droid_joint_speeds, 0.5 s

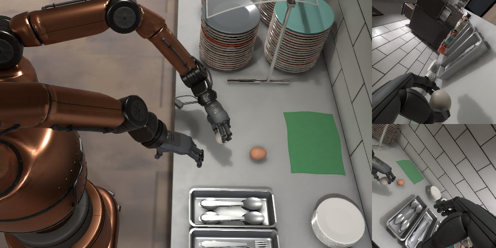R joints -12 23 1 119 97 -25 -98, 497 -104 322, 0 0 -100, 100 0 0, 81, tips 13 -10 103, 18 89 104, 3 90 105, -11 90 102. L joints 15 73 -1 70 -101 -39 36, 631 105 89, 27 -30 -92, -51 77 -40, 35, tips 13 -15 104, 20 -62 105, 5 -63 105, -8 -35 47. Torso joints 280. Camera 505 -570 1151, 1 56 -83, 100 1 2

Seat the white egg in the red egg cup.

[0.00, 0.00, 0.00, 0.00, 0.00, 0.00, 0.00, 0.00, 0.000, 0.000, 0.000, 0.000, 0.000, 0.000, 0.000, 0.000, 0.000, 0.000, 0.000, 0.000, 0.16, -0.04, 0.06, 0.02, 0.12, -0.09, 0.49, 0.75, 0.000, 0.000, 0.000, 0.000, 0.000, 0.000, 0.000, 0.000, 0.000, 0.000, 0.000, 0.000, 0.000]
